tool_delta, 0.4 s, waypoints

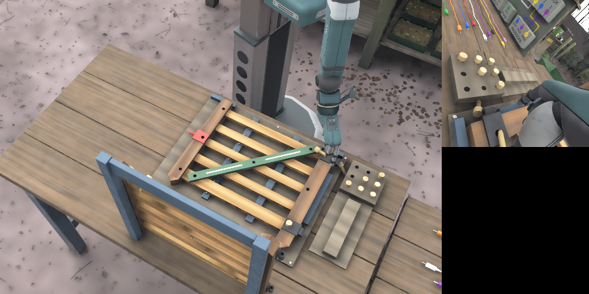R 340 1302 803, -1 100 0, 8 0 -100, 71, tips 15 -12 123, 16 105 124, 6 43 76. Base. Camera 1397, 0 85 53, 100 0 0

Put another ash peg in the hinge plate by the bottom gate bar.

R502504498493512517474t500517502i499482502m500501499 B500500500
